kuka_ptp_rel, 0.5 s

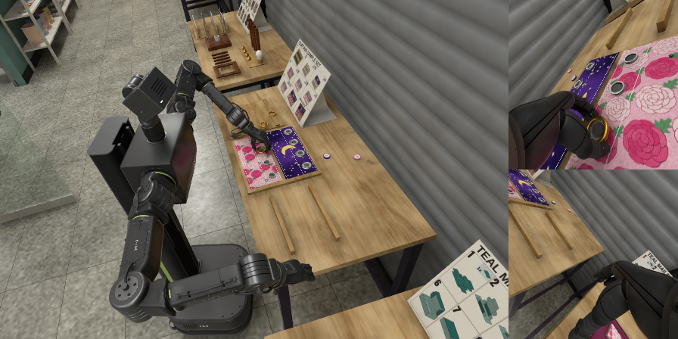R joints 116 88 -107 100 107 -64 -25, 470 -421 198, 0 0 -100, 82 57 0, 81, tips 13 -10 103, 18 89 104, 3 89 105, -11 90 102, -24 88 86. L joints 50 100 -86 137 33 -32 54, 350 330 18, 2 -1 -100, -97 24 -2, 42, tips 13 -10 104, 20 -64 105, 5 -65 106, -9 -34 55, -18 -33 49. Torso joints 697. Base. Camera 499 -860 1065, -12 71 -70, 99 4 -13

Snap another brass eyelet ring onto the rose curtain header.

L: PTP_REL {A1 -0.02, A2 -0.15, A3 0.06, A4 -0.15, A5 0.08, A6 -0.02, A7 -0.06}
L: GRIP(39.6)
L: SET_thumb({thumb_x -0.1, thumb_y 1.2, thumb_z 0.2})
L: SET_middle({middle_x 0.0, middle_y -1.5, middle_z 0.9})
